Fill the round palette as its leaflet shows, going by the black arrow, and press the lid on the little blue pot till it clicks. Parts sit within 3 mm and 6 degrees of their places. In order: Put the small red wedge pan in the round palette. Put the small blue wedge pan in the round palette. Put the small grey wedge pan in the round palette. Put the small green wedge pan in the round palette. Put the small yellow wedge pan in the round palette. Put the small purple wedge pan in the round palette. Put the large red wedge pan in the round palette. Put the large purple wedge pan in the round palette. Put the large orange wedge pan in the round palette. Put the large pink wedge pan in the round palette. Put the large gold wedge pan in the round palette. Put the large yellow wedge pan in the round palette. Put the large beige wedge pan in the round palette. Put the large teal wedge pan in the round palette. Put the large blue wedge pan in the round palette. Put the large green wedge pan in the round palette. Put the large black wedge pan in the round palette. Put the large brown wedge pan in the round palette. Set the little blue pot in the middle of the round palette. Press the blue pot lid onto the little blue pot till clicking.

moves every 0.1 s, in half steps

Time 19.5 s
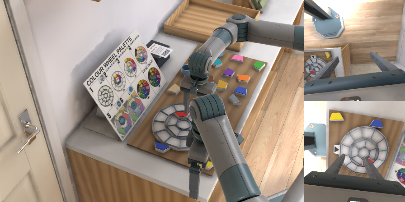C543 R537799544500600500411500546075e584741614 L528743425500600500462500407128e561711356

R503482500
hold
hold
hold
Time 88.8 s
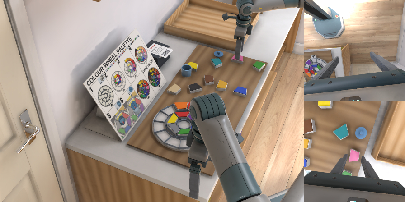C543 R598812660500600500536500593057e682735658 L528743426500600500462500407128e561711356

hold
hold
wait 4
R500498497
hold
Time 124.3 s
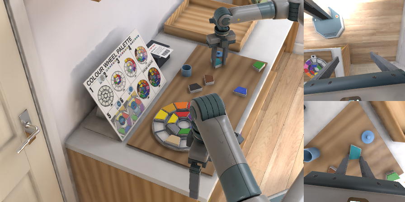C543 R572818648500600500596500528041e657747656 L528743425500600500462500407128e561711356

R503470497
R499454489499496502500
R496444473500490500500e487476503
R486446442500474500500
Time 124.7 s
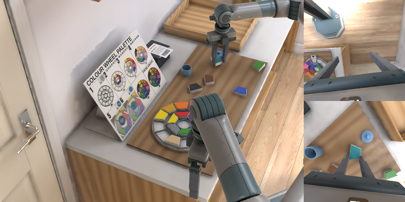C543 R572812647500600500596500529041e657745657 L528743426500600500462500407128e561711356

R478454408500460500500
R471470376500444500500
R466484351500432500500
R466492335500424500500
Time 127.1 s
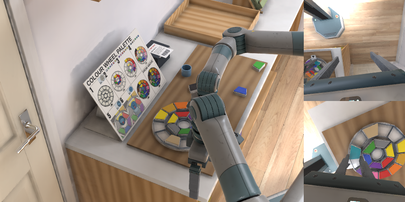C543 R543810529500600500445500583041e581752605 L528743425500600500462500407128e561711356

hold
hold
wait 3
R503498503
hold
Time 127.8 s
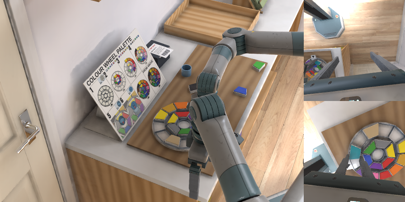C543 R543811529500600500445500584041e581752605 L528743425500600500462500407128e561711356

hold
R503498503
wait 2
R503504503
R504512501
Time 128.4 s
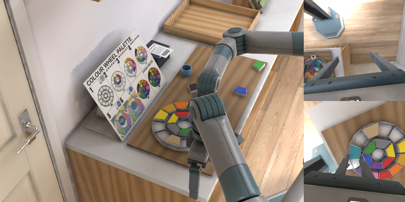C543 R543811529500600500445500584041e581752605 L528743425500600500462500407128e561711356

R504520501
R503524500
R503520500
hold
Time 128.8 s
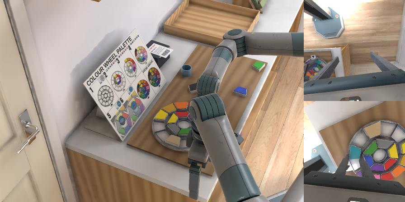C543 R543815529500600500445500584041e582754605 L528743425500600500462500407128e561711356

hold
hold
R503502500500500500514
R503498500500500500505
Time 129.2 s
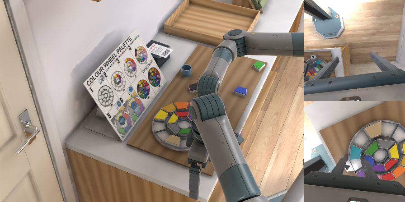C543 R544815529500600500445500584055e582755605 L528743425500600500462500407128e561711356

R502484501
R503470503
R508460509500502500500
R516460521500508500500
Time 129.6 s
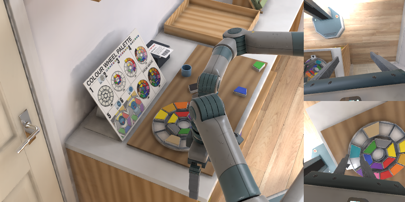C543 R544811530500600500446500584046e581753605 L528743425500600500462500407128e561711356

R533468551500520500500
R552478581500534500511
R572488613500546500500
R591494634498556499500
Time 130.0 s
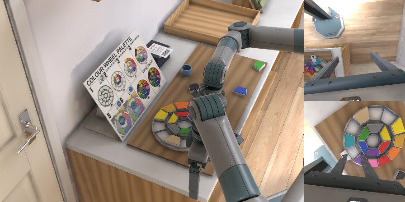C543 R552808542499600500461499592057e588752615 L528743425500600500462500407128e561711356

R602496646498562499500
R610498652498564499500
R613498655500566500500e654490624
R614500656501566498500
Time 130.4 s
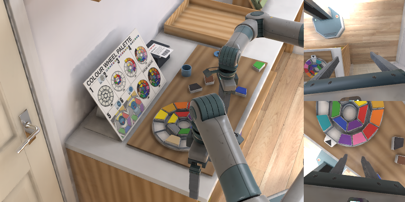C543 R566808563499600499491501600057e609752636 L528743425500600500462500407128e561711356

R613502655501566498500
R611504651501566498500
R603508641501562498500
R592512627501554498500
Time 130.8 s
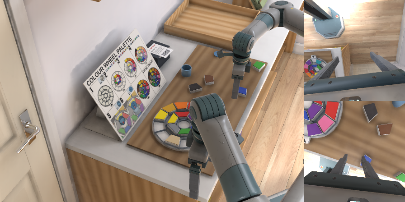C543 R584809589499600500530500595057e637749651 L528743425500600500462500407128e562711356

R571520599501542498500
R550524568501528498500
R529524537501516498500
R514518517500508500500
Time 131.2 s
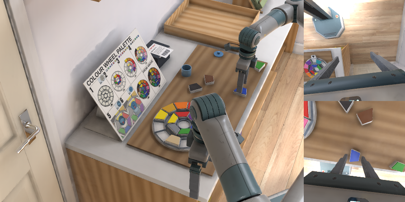C543 R592812600500600500544500590057e655748656 L528743425500600500462500407128e561711356

hold
R503504503
hold
hold
R500510500
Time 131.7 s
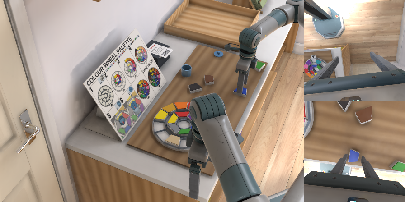C543 R592813600500600500545500589057e656748656 L528743425500600500462500407128e561711356

R500520500
R500526500
R500526500
R500518500
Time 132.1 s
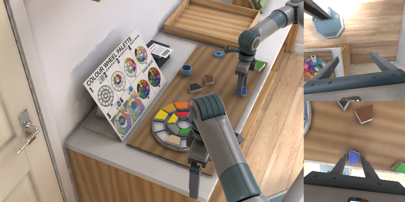C543 R592816600500600500545500589057e656750656 L528743425500600500462500407128e561711356

R501510498500500500475
hold
hold
hold
R503498500
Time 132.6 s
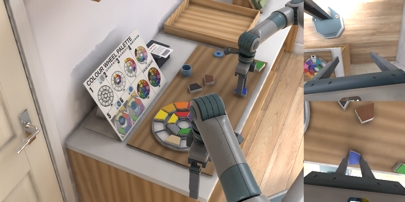C543 R592818600500600500545500589041e656750656 L528743425500600500462500407128e561711356

R503486500e496488502
R501470498
R495452493500494500500
R488444480500486500500
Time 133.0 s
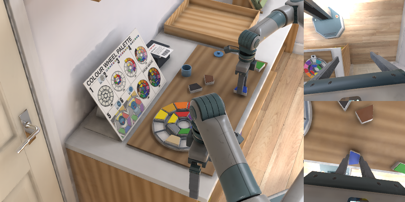C543 R592816600500600500545500589041e656748656 L528743425500600500462500407128e561711356

R469446453500468500500
R450456426500448500500
R430470400500428500500
R419484379500414500500e336514440
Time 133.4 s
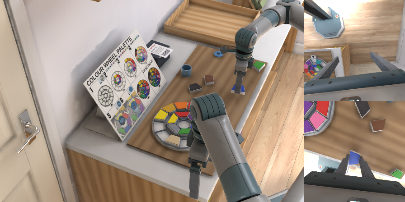C543 R587808592500600500528500596041e642748653 L528743425500600500462500407128e561711356

R412490366500404500500
R407492359499400502500
R405494358499400502500
R402494358500400503500
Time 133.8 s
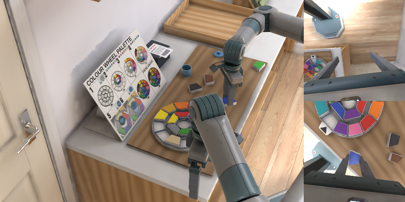C543 R570806569501600500471500596041e615750641 L528743425500600500462500407128e561711356

R402496358500400503500
R404496359499400502500
R415498371499410502500
R429500388499422502500
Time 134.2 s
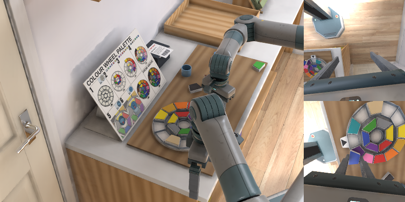C543 R555806547501600500426500567041e593749622 L528743425500600500462500407128e561711356

R449502418497442503500
R467506449499462502500
R484514476499480502500
R493522489
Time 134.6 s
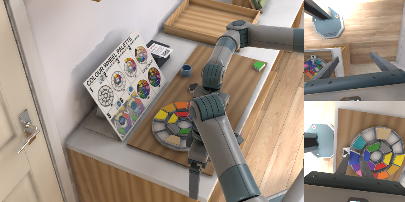C543 R548807537500600500411500546041e585749613 L528743425500600500462500407128e561711356

R500522497
R500518500
R502510501
hold
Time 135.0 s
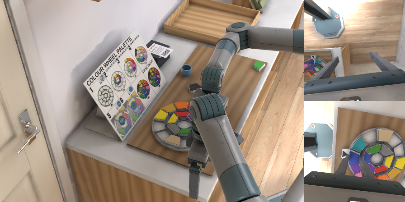C543 R548811536500600500411500545041e585751612 L528743425500600500462500407128e561711356

hold
hold
R501504498
R501512498
R501520498
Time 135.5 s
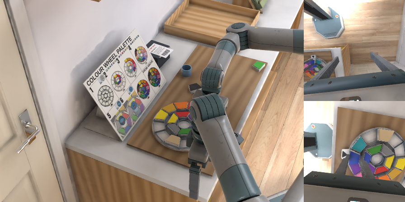C543 R548812536500600500411500545041e585751612 L528743425500600500462500407128e561711356

R500524500
R500518500
hold
R502504501
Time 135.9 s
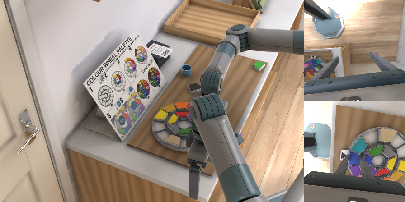C543 R547815536500600500411500545041e586753612 L528743425500600500462500407128e561711356

hold
hold
R502500501500500500514
R502500501500500500507
hold
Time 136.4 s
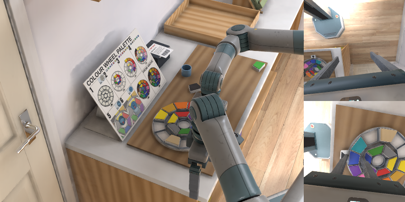C543 R547815536500600500411500545047e586753612 L528743425500600500462500407128e561711356

hold
R503490500
R503476500
R501464498
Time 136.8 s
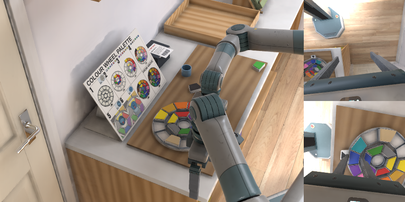C543 R547813536500600500411500545048e586753612 L528743425500600500462500407128e561711356

R500458500
R505462509
R516472524
R534482552500502500509
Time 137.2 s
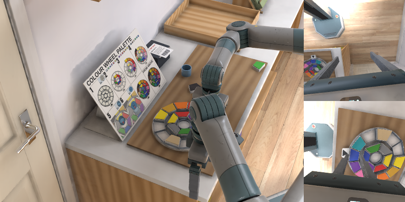C543 R548809537500600500411500545048e585750613 L528743425500600500462500407128e561711356

R556490583500504500500
R575494613500506500500
R592500632500508500500
R599502643500508500500e630490619
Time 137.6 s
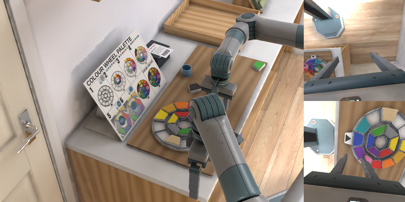C543 R559808555499600500412500548057e597749627 L528743425500600500462500407128e561711356

R601502647500508500500e645482619
R602500649501508498500
R607500650501510498500
R610500649501510498500
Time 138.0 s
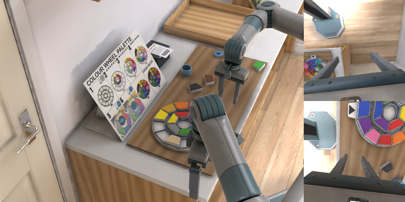C543 R573808575499600500414499551057e621746645 L528743425500600500462500407128e562711356

R611500651
R608498651500508500500
R606498654500508500500
R604498656501510498500
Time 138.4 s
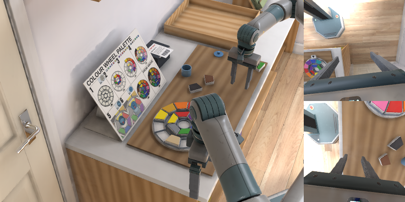C543 R591808602499600500417499555057e652742657 L528743425500600500462500407128e562711356

R603498657501508498500
R603498657501508498500
R604500656500508500500
R604504647500508500500
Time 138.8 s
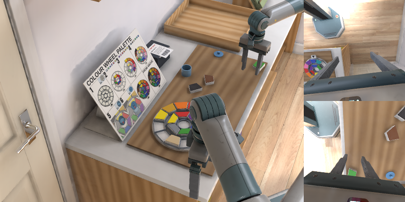C543 R607808626500600499419500559057e683734658 L528743425500600500462500407128e561711356

R596508635500508500500
R576514611
R555520580503504500500
R534522550503504500500
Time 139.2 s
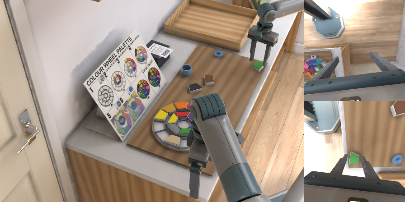C543 R618810642500600499421500561057e701728655 L528743426500600500462500407128e561711356

R518520525
R509514511
hold
hold
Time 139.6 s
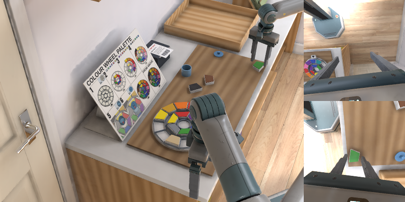C543 R620813645500600500422500562057e703727654 L528743426500600500462500407128e561711356

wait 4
R500498497
hold
hold
hold
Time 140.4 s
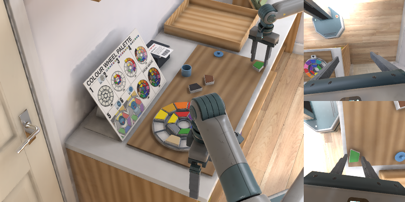C543 R620813645500600500422500562057e703727655 L528743426500600500462500407128e561711356

R501510498
R501520498
R501526498
R502524501
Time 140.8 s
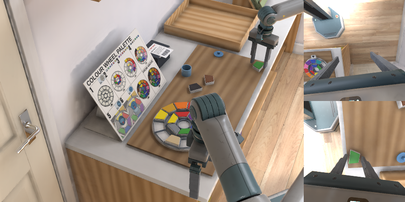C543 R620816645500600500422500562057e702728655 L528743426500600500462500407128e561711356

R503516500
R503508500500500500475
hold
hold
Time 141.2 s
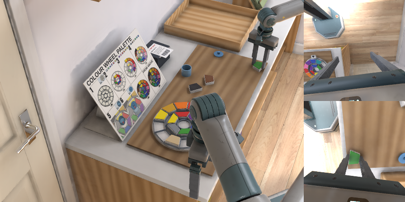C543 R620818645500600500422500562041e702728655 L528743426500600500462500407128e561711356

hold
R500498500
R500486500
R498470499
R495450491500502500500
R485440477500504500500
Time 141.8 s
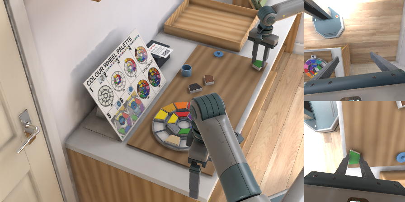C543 R620814645500600500422500562041e702728655 L528743426500600500462500407128e561711356

R466444448500510500500
R443456421500514500500e426518519
R419472391500520500500
R404482372500524500500
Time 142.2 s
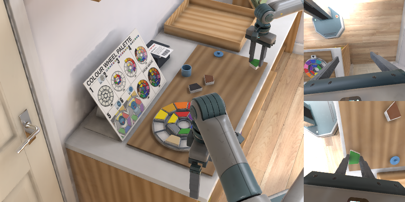C543 R612807635500600500426500568041e694730657 L528743426500600500462500407128e561711356

R397490359500526500500
R394494353500528500500
R392496355499528502500
R389496355499528502500e302540478
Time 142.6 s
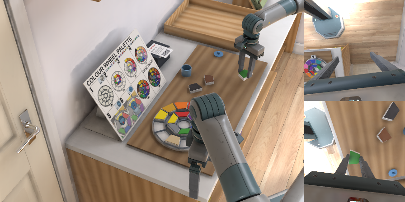C543 R597806616500600500435500576041e666738659 L528743426500600500462500407128e561711356

R388496356499528502500
R389496355500530500500
R389496352499530502500
R390498351499530502500
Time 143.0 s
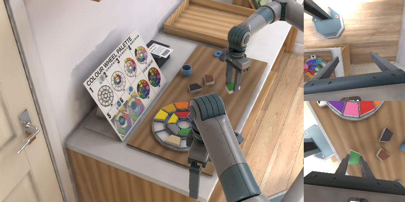C543 R580806593500600500448500586041e635743652 L528743425500600500462500407128e561711356

R393498350499528502500
R396498350499528502500
R396500350500528503500e342516386
R395502352500528503500
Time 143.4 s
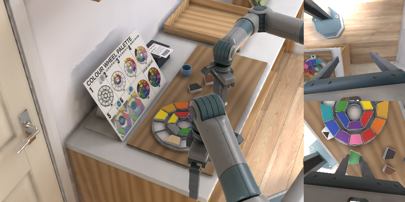C543 R560806567501600500464500593041e608748637 L528743425500600500462500407128e561711356

R392500352500528503500
R392500355499528502500
R392498355499528502500
R397498359499528502500
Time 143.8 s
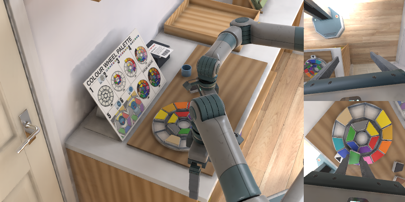C543 R545807547501600500477500597041e587749616 L528743425500600500462500407128e561711356

R405498371500526503500
R418498389500522503500
R439500417500516503500
R458504447499510504500
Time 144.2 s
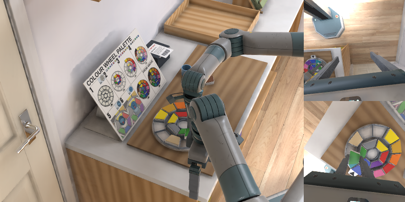C543 R529807525501600501491500600041e575748596 L528743425500600500462500407128e561710356

R478512474
R491520489
R497522497499502502500
R500518500
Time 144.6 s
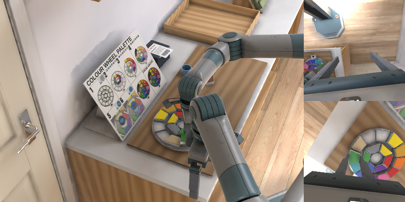C543 R526809522500600500494500600041e574750592 L528743425500600500462500407128e561710356

hold
hold
hold
hold
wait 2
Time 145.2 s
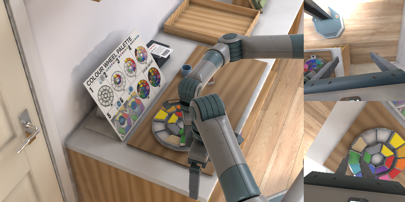C543 R526811522500600500494500600041e574750592 L528743425500600500462500407128e561710356

R503498503
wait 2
R503504503
R502512504
R502522504
R500524503
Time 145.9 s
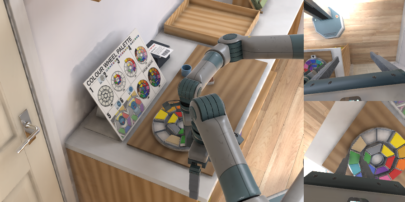C543 R526812522500600500494500600041e575751592 L528743425500600500462500407128e561710356

R502518501
hold
R503504503
hold
hold
